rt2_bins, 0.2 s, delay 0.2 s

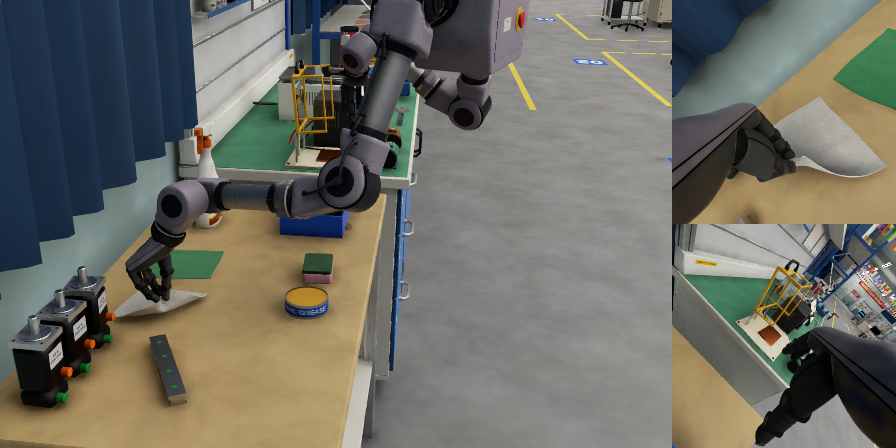R 419 -332 248, -1 -9 -100, 53 -85 7, 96, tips 15 -12 123, 26 105 124, 5 106 125, -16 106 122, -40 102 103. L 454 459 47, -16 -6 -99, -95 -27 17, 0, tips 14 -36 126, 21 -50 126, 5 -49 126, -12 -43 56, -28 -40 51. Base. Camera -453 1479 750, 41 -83 -38, -89 -45 1

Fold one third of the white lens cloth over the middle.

0 128 128 128 128 128 128 0 128 128 128 128 128 128 128 128 128 128 128 128 128 128 128 131 130 128 124 136 154 255 128 128 128 128 128 128 128 128 128 128 128 128 128 128 128 128 128 128
